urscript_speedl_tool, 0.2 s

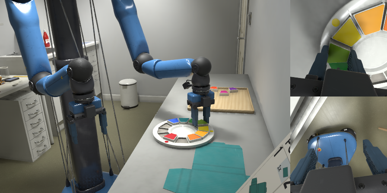R -211 386 767, 0 100 0, -83 0 -55, 94. L 197 437 932, 0 100 0, -94 0 -33, 40. Camera 474, -2 32 95, 100 6 0

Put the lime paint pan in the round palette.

speedl(in_tool([0.000, 0.000, 0.000, 0.00, 0.00, 0.00]), a=5) # right
rq_move(0) # right
speedl(in_tool([-0.002, 0.005, 0.007, 0.00, 0.00, 0.00]), a=5) # left
rq_move(162) # left
